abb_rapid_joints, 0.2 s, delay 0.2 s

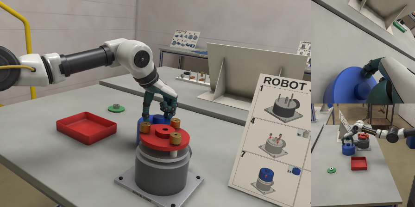R joints 62 24 40 15 -65 -4, 669 -497 91, 0 0 -100, 97 -26 0, 68, tips 15 5 125, 23 88 125, 6 89 125, -10 40 66, -21 39 59. Torso joints 335. Base. Camera 79 -901 387, 77 54 -33, 60 -80 8
MoveAbsJ [62.1,24.5,40.2,14.8,-64.7,-4.2], vmax, fine, tool0;
g_MoveTo 68.1;
Set_thumb [15.0,5.1,124.5];
Set_index [23.5,87.9,125.4];
Set_middle [5.9,88.5,124.9];
Set_ring [-9.8,40.3,66.0];
Set_little [-21.0,39.4,59.4];
Set_torso [335.2];
Set_base [0.0,0.0,0.0];

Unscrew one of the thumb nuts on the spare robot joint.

MoveAbsJ [62.4,26.8,48.9,16.1,-73.8,-3.5], vmax, fine, tool0;
g_MoveTo 67.7;
Set_thumb [15.1,5.3,124.5];
Set_index [23.5,87.7,125.4];
Set_middle [5.9,88.2,124.9];
Set_ring [-9.9,40.4,66.2];
Set_little [-21.6,39.4,59.4];
Set_base [0.0,-0.1,0.0];
